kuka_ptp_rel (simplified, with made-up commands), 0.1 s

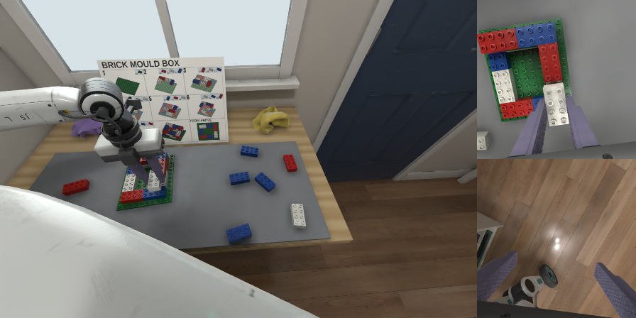R joints 88 108 -91 120 -91 87 -123, 271 -500 121, 0 0 -100, -71 -71 0, 128. L joints 71 87 -82 129 -97 82 75, 317 363 82, 0 0 -100, 53 -85 0, 30. Torso joints 347. Base. Head 22 51. Camera 141 29 530, 58 24 -78, 38 -93 0

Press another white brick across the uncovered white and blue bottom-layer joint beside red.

L: GRIP(20.7)
